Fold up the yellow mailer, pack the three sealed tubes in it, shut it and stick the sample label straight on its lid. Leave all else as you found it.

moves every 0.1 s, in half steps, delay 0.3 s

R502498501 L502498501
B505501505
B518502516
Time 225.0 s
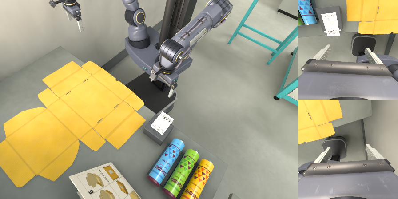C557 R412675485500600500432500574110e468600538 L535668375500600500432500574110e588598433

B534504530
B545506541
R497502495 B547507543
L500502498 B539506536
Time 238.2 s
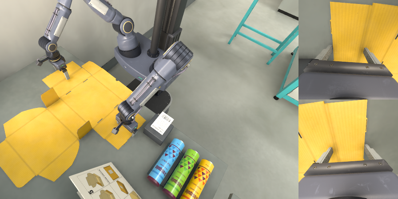C557 R390729434503600497424504564101e423619483 L495729345497600502423496564101e545619379

R505478497 L497478505
R507476496 L496474507
R509474494 L494474508
R510470491500500500500 L492472510500500500500
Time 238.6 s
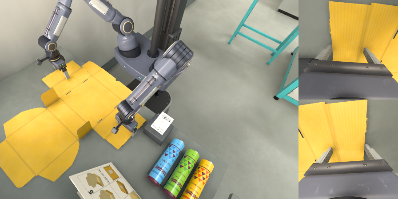C557 R390727434503600497424504564102e424618484 L495727346497600503423496564101e545618380

R514472490500500502500 L488472511498500499500
R516474488503500503500 L484474512497500497500
R517476485503500505500 L483476515497500497500
R520478483503500505500 L482478517495502497500
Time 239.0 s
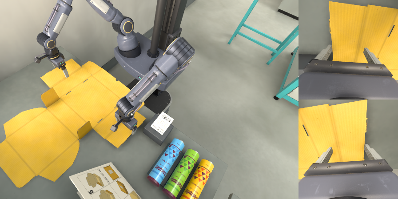C557 R390722433503600498424503565102e426616485 L494722346498600502423497564102e546616382

R522480482503498505500 L480478519495502495500
R526478481503498503500 L477478522
R528478479 L475478523500500498500
R531478476500500498500 L471478526
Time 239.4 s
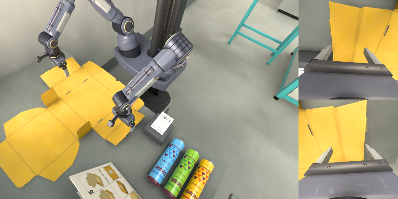C557 R393717431497600502424496565102e429613483 L492717348502600498423503564102e544613385

R532480473498500499497 L468478529
R536482472 L467482531
R534486473 L467486531
R534490473 L467492531
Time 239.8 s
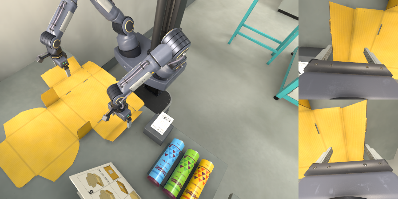C557 R397712428494600505424492565102e433611482 L488712351506600495423508563102e541612388

R531496476 L470496528
R522500482 L480500519
R507502496497498495500 L495504505503502505500
R471506526491498490500 L532508478509502512500
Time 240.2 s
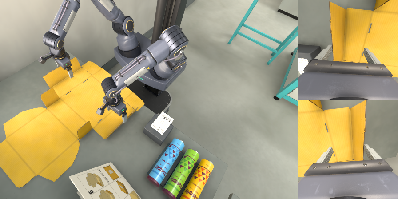C557 R402708423494600505424492565101e435609481 L482708356506600495423508563101e539611390

R446508557486500485500 L566510459515502517500
R475504581488500484500 L586504489512500516500
R524494595491500490500 L590494539506500509500
R561488596 L583488578503500505500
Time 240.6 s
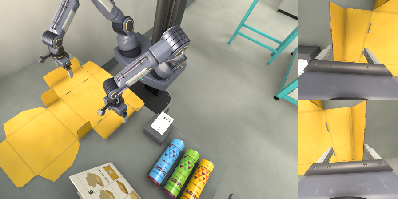C557 R400709425498600502424497564100e435610482 L485709354502600498423502564100e540611390

R576490590 L572490591
R588500579 L562500598
R593512565 L550512603
R586538530 L517538591
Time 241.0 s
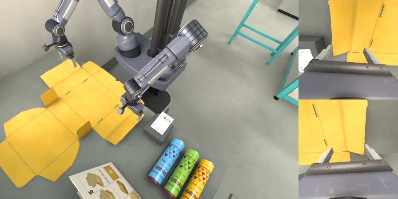C557 R405708444504600496424505564100e438605497 L502708363495600503423495564100e556605394

R579558501 L486556578
R549544490 L481544546
L492516518
hold
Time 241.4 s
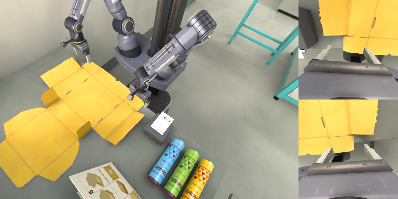C557 R424713454503600496424505564100e447601507 L509714383495600503423495564100e565601403

hold
R500536502 L500536502
R500570502 L500568502
R502564500 L499562502
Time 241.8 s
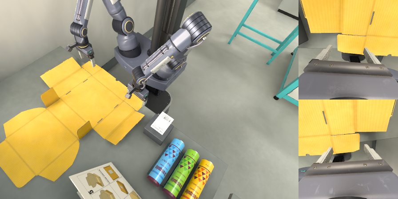C557 R428717453504600497424505564100e446601504 L507717387496600503423495564100e560601401

R505532497 L497532505
R511510495 L494512510
R513502495 L493502512
R511500493 L491502513
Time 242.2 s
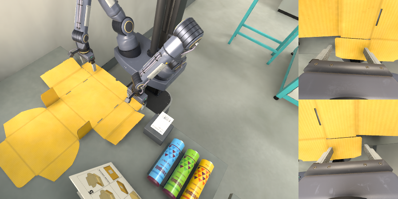C557 R428728453504600497424505564100e440604497 L506728387496600504423494564100e553605396

R507500494
R505494497 L495496505
R505486497 L495488505
R507474496497498497500 L495476505503500503500
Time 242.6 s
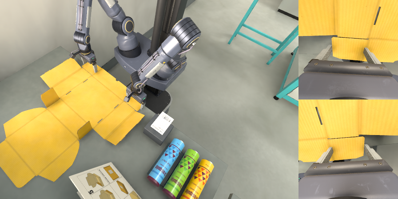C557 R429729452503600497424504564101e439605494 L505729388497600503423496564101e550605396

R509466496494500493500 L494464508506500507500
R509456494486500485500 L492454508513500517500
R512446491479500474500 L488444511521500526500
R514438490474500469500 L486440512526500531500
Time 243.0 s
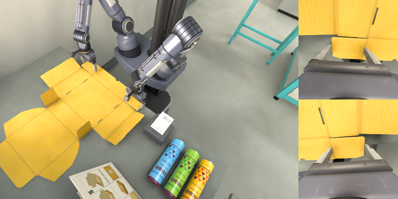C557 R430725451504600497423505564101e441604496 L505726389496600503423495564102e551604397

R517440487474500469500 L485440514527500532500
R521440484474500469500 L480440517525500533500
R524444482474498471484 L476442520524500531483
R522454482477498473500 L478452520523502527500
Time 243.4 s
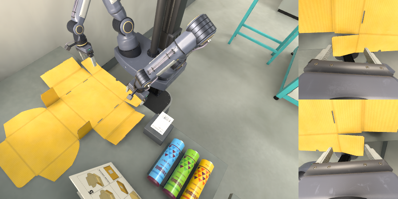C557 R431714450520597483426526562101e444602507 L504715390480597517425474561102e565602400

R521464484480500476469 L482464517521502526468
R522472482485500483500 L478474520
R526480479492500492460 L471482524506500509472
R532488473497500495467 L468488529
